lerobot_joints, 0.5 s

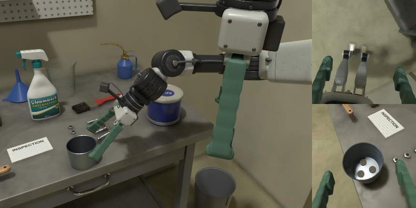R joints 74 52 -51 95 -49 -21 78, 708 -318 75, 60 34 -72, 49 -87 -1, 124. L joints 169 -3 -96 103 -65 50 -155, 351 -55 398, 0 0 -100, 0 -100 0, 124. Torso joints 482. Camera 364 306 627, 21 -84 -51, -96 -26 4
{"right_j1.pos": 74.1, "right_j2.pos": 52.4, "right_j3.pos": -51.4, "right_j4.pos": 95.0, "right_j5.pos": -48.7, "right_j6.pos": -20.5, "right_j7.pos": 78.0, "right_grip.pos": 100, "left_j1.pos": 169.3, "left_j2.pos": -2.5, "left_j3.pos": -95.8, "left_j4.pos": 103.2, "left_j5.pos": -64.6, "left_j6.pos": 50.0, "left_j7.pos": -155.3, "left_grip.pos": 100, "t1.pos": 481.5}

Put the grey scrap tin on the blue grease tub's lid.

{"right_j1.pos": 75.1, "right_j2.pos": 46.7, "right_j3.pos": -55.2, "right_j4.pos": 86.6, "right_j5.pos": -43.6, "right_j6.pos": -21.0, "right_j7.pos": 72.8, "right_grip.pos": 68, "left_j1.pos": 169.6, "left_j2.pos": -2.5, "left_j3.pos": -95.7, "left_j4.pos": 103.1, "left_j5.pos": -64.7, "left_j6.pos": 50.2, "left_j7.pos": -155.4, "left_grip.pos": 100, "t1.pos": 479.7}
